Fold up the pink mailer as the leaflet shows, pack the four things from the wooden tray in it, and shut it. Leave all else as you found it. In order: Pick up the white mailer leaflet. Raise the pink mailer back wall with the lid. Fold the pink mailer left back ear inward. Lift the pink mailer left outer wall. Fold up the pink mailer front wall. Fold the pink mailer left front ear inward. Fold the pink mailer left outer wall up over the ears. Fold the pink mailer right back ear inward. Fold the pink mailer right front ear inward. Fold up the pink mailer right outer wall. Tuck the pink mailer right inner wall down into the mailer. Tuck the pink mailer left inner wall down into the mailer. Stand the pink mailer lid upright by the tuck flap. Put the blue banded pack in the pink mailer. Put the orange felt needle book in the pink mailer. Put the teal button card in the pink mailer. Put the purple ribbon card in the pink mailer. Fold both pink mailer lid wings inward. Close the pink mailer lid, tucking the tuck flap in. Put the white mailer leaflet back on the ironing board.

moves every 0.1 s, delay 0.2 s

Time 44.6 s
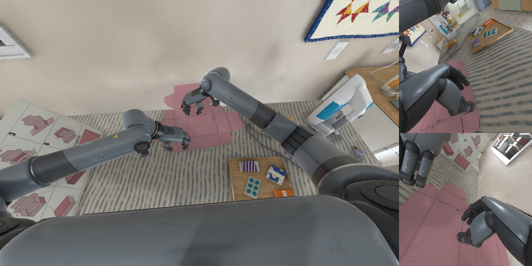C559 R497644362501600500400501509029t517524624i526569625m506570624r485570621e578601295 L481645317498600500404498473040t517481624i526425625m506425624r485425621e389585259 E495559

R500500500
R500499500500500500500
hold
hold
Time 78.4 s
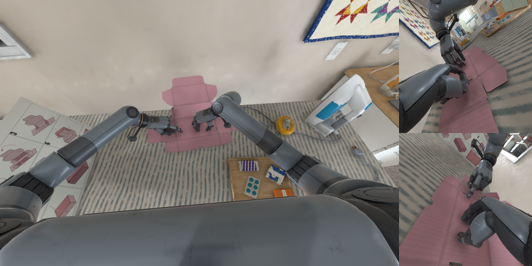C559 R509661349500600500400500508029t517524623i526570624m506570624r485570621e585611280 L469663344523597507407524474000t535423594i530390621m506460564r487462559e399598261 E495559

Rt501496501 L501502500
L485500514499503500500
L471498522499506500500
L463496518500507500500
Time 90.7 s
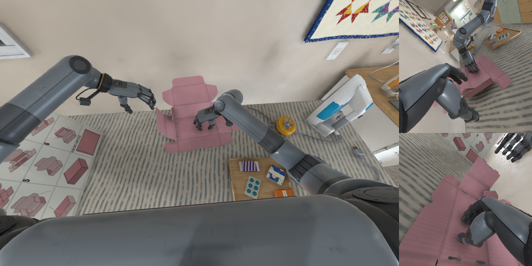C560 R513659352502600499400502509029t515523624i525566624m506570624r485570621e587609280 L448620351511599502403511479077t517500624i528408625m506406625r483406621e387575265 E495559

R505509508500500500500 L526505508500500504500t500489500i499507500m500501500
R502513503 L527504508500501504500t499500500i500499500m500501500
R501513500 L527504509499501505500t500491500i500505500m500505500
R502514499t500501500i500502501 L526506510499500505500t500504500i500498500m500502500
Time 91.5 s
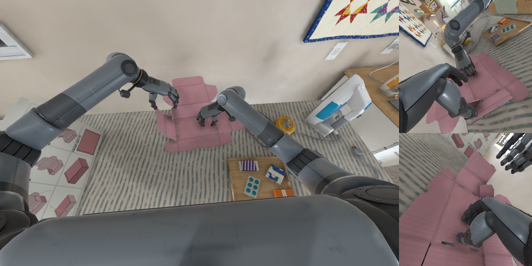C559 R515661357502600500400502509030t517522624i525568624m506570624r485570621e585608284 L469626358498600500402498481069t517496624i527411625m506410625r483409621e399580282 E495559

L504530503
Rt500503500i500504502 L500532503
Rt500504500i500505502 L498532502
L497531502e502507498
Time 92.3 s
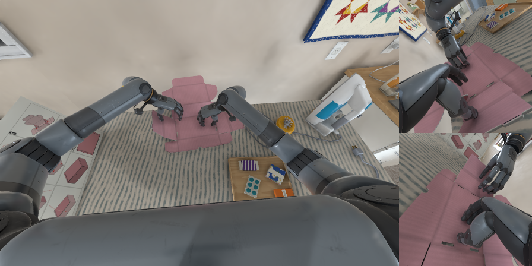C559 R515660357501600500400501509030t517522624i525568624m506570624r485570621e586608284 L469650358499600500402499481070t517497624i527410625m506410625r483409621e404587281 E495559

L498522502t500498500
L499519502
L500517502t500498500
L501516503
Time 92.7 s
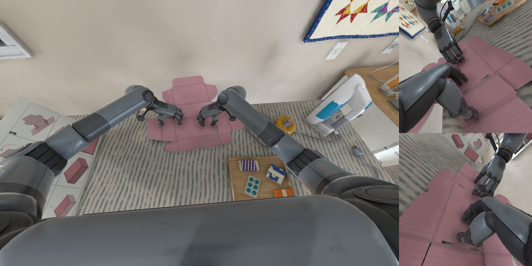C559 R516660357501600500400501509030t517524624i526569624m506570624r485570621e586608284 L468658358498600500402498481070t517497624i527410625m506410625r483409621e406591280 E495559

Ri501506502 L500514503t500500499i500499499
L498515502t500495500i500501500m500499500
L498514502499499502500t500491500i500503500m500501500
Rt500503499 Lt500493501i500502501m500500501
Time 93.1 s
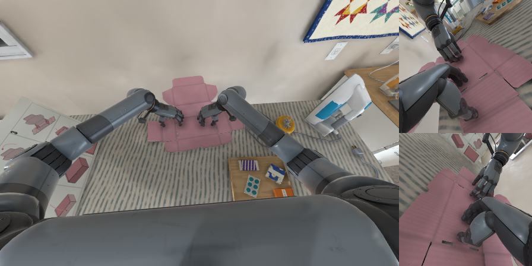C559 R516660358501600501400501509029t517524624i526569625m506570624r485570621e585608285 L469660359500600501402500482069t517497623i527411624m506412624r483409621e407592282 E495559

Lt500495501m500499501
R500505499t500502499i501507501 Lt500497501i500500501
R502481496t500498500
R507461489500498499500i501506501 Lt500498500
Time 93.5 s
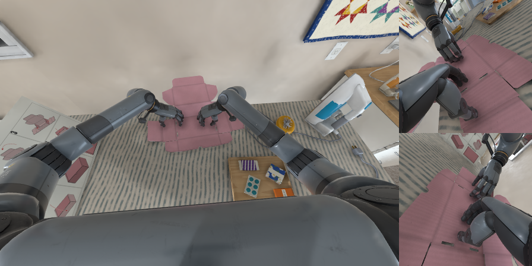C559 R516660357501600500400501509027t517527623i526570625m506570624r485570621e586608284 L469660359500600500402500481068t517497624i527412625m506412624r483409621e407592281 E495559

R518461476500496500500t500497501i500498500 Li500499500
R527473463499493500500i500495499 L498514502t500497500
R530483457499492501500i500495499 Lt500498500
R525497457499492501500i500497499
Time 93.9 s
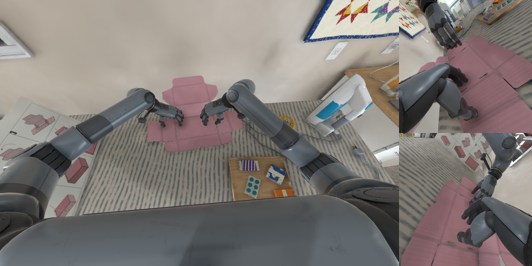C559 R523645346501600501400501503031t517524624i526573626m506570624r485570621e597606277 L469660359500600500402500481068t517497624i527412625m506412624r483409621e407592281 E495559

R512520459499493499500 L497514502t500498500m500498500
R502530467499495498500
R499520485 Lt500498500
R499507498
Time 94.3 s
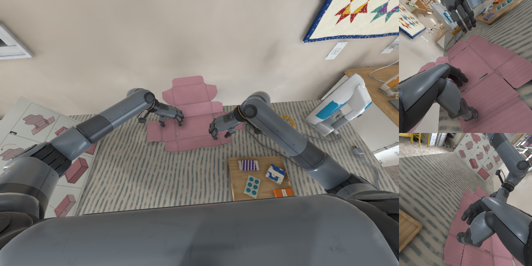C559 R529649327501600501400501493030t517523624i526570625m506570624r485570621e606606263 L469660359500600500402500481068t517497623i527412625m506412624r483409621e407592281 E495559

R500502503 L498514502
hold
hold
hold
R500502505
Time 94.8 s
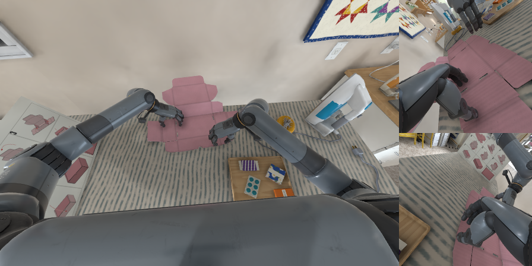C559 R529651326502600501400502493030t517523624i526570625m506570624r485570621e606606261 L469660359500600500402500481069t517497623i527412625m506412624r483409621e407592281 E495559

R500503506
R500503506
hold
hold
hold
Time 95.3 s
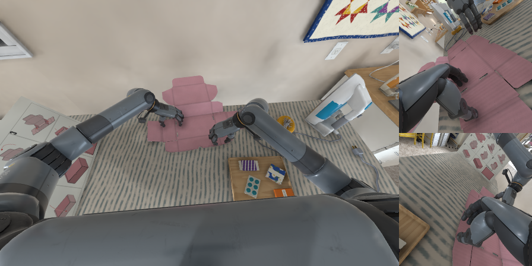C559 R530651327502600501400502493030t517523624i526570625m506570624r485570621e606606262 L469660359500600500402500481069t517497623i527412625m506412624r483409621e407592281 E495559

Rt503501500i500503501
Rt526513498i502519500m500511503r500504501
Rt546533487i505548491m500533504r498522502
Rt547551471i506556481m500563491r496544497
Rt522559458i505546475m500560481r494562479
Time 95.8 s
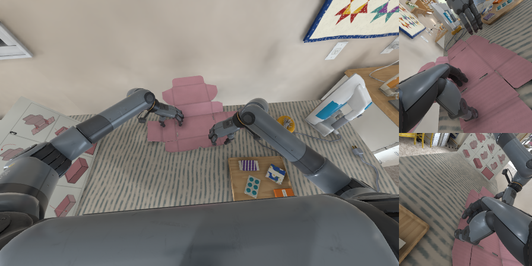C559 R530651327502600501400502493036t545536622i528593624m506585628r485578623e606606262 L469660359500600500402500481069t517497623i527412625m506412624r483409621e407592281 E495559

Rt495549463i503526481m500539480r495549475
Rt487527479i501512489m500517488
Rt491509494i500501499m500509492r500504496
Rt495499504i499492507m500484510r501491508
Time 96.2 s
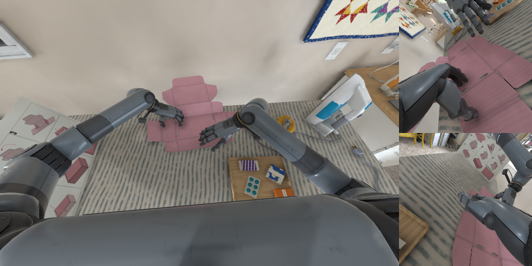C559 R530651327502600501400502493028t564599577i533641599m506646609r478641601e606606262 L469660359500600500402500481069t517497623i527412625m506412624r483409621e407592281 E495559

Rt493491512i498486512m500428516r505452521
Rt486484516i497477517m500397482r508410499
Rt478482513m500420446r507412453
Rt482489506r503450440
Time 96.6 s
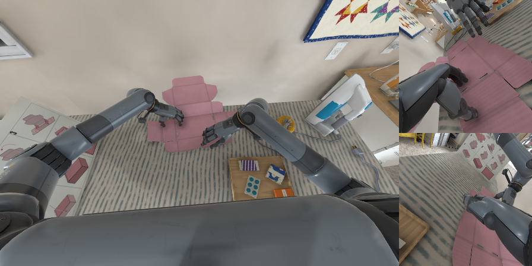C559 R530651327502600501400502493000t554592587i531626612m506574621r484587620e606606262 L469660359500600500402500481069t517497623i527412625m506412624r483409621e407592281 E495559

Rt489494501i499492504
Rt497495502m500499493
Rt498496502m500500495r500501496
R499505503
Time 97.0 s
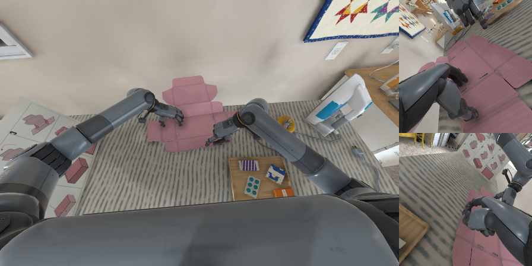C559 R530651327502600501400502493000t536579593i530611620m506540569r487537561e606606262 L469660359500600500402500481069t517497623i527412625m506412624r483409621e407592281 E495559

R499512503499500500500t499499500
R500517502e494505497
R500519502
R500515502
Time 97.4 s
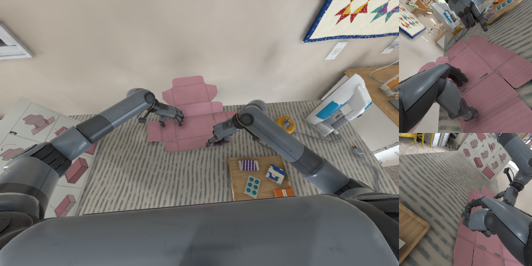C559 R529655326502600500400502493000t535577595i530610621m506540565r487538559e605608261 L469660359500600500402500481069t517497623i527412625m506412624r483409621e407592281 E495559

R500509503
hold
hold
hold
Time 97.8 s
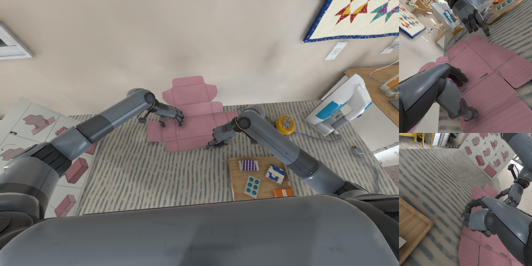C559 R529659326502600500400502493000t535577595i530610621m506540565r487538559e604608261 L469660359500600500402500481069t517497623i527412625m506412624r483409621e407592281 E495559

R500502503
R500504503
R500506503
R500507503
R500507503
R500506503
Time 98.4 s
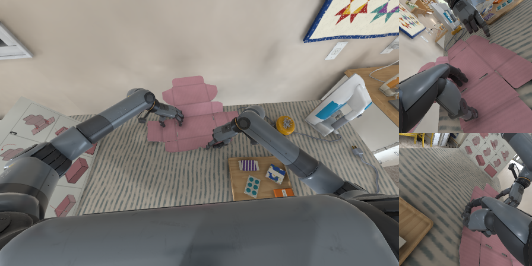C559 R529660326502600500400502493000t535577595i530610621m506540565r487538559e604609260 L469660359500600500402500481069t517497623i527412625m506412624r483409621e407592281 E495559

R500506503
R500506503
R500506502
R500507502499500499500
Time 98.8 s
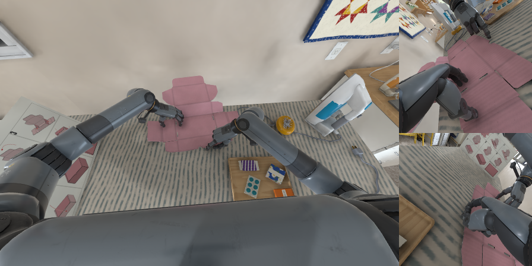C559 R530662326502600500400502493000t535577595i530610621m506540565r487538559e603609260 L469660359500600500402500481069t517497623i527412625m506412624r483409621e407592281 E495559

R500501503499500500500 L500502503500500500500
hold
Ri500499500
hold
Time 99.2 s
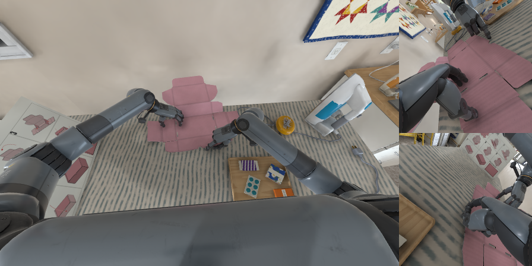C559 R529662326500600499400500493000t535577595i530611620m506540565r487538559e603609259 L469660358501600500402501482069t517497623i527411625m506411624r483409621e407592280 E495559

hold
hold
R499502502500500498500 L498508499499500501500
R499502504501500498500i500498501 L496513497499499502500
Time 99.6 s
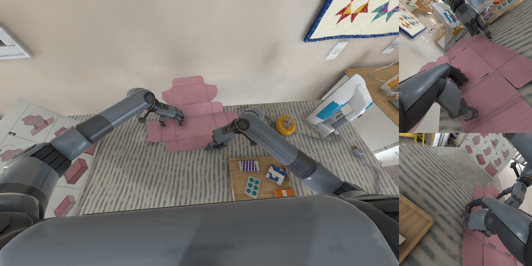C559 R529662326501600499400501493000t535577595i530611620m506540565r487538559e603609259 L469660358500600500402500481070t517497623i527411625m506411624r483409621e407592280 E495559

R499502507 L496514497
R498502510500501499500 L496514497499500502500
R497502513
R497502514
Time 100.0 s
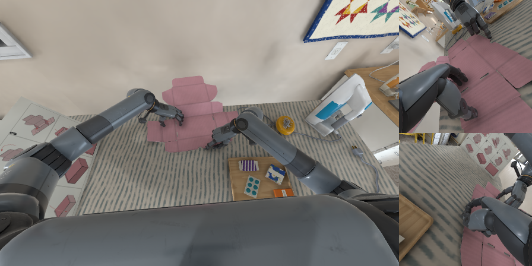C559 R529663328502600500400502492000t535577595i530611620m506540565r487538559e602609262 L469660359500600501402500480070t516496623i528410625m506410624r483409621e407592281 E495559

R498502513
R498501511 L498514498
R498497509
R498491509
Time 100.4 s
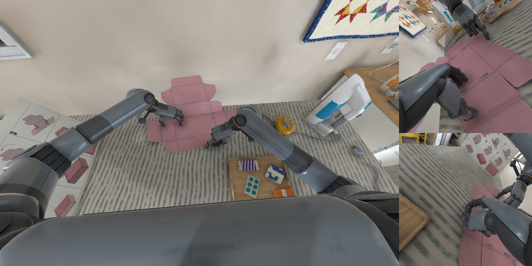C559 R529662330502600499400502491000t535577595i529609621m506540565r487538559e601609265 L468660359500600501402500480070t516496623i528410625m506410624r483409621e406592281 E495559

R498487509i500502499
R497485509i500504499
R497485510
R497486510i501505499
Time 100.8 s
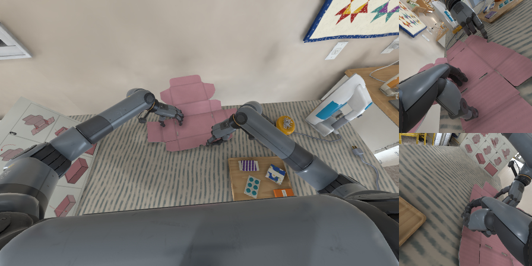C559 R529659331503600500400503491000t535577595i529606622m506540565r487538559e602608266 L469660359500600501402500480070t518497623i528410625m506411624r483409621e407592280 E495559

R498493505i500501499
hold
R500501502i500499500
hold
